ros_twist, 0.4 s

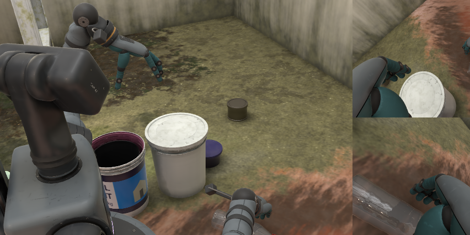R 493 154 55, -5 6 -100, 74 68 0, 77, tips 15 4 125, 21 98 126, 4 93 125, -12 93 122, -28 95 107. L 268 378 473, 0 0 -100, -100 0 0, 96, tips 15 12 123, 21 -106 124, 4 -106 125, -13 -107 122, -28 -104 102. Camera 132 -583 927, 20 83 -52, 95 -28 -9

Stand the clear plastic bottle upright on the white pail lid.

right_twist: {linear: {x: -0.002, y: -0.002, z: -0.036}, angular: {x: 0.03, y: 0.03, z: 0.00}}
right_gripper: {position: 0.072}
right_thumb: {thumb_x: 0.001, thumb_y: 0.002, thumb_z: -0.001}
right_index: {index_x: 0.000, index_y: -0.007, index_z: 0.001}
right_middle: {middle_x: 0.000, middle_y: -0.004, middle_z: 0.000}
right_ring: {ring_x: 0.000, ring_y: 0.000, ring_z: 0.000}
right_little: {little_x: 0.000, little_y: 0.000, little_z: 0.000}
left_twist: {linear: {x: 0.000, y: 0.000, z: 0.000}, angular: {x: 0.00, y: 0.00, z: 0.00}}
left_gripper: {position: 0.096}
left_thumb: {thumb_x: 0.000, thumb_y: 0.000, thumb_z: 0.000}
left_index: {index_x: 0.000, index_y: 0.000, index_z: 0.000}
left_middle: {middle_x: 0.000, middle_y: 0.000, middle_z: 0.000}
left_ring: {ring_x: 0.000, ring_y: 0.000, ring_z: 0.000}
left_little: {little_x: 0.000, little_y: 0.000, little_z: 0.000}
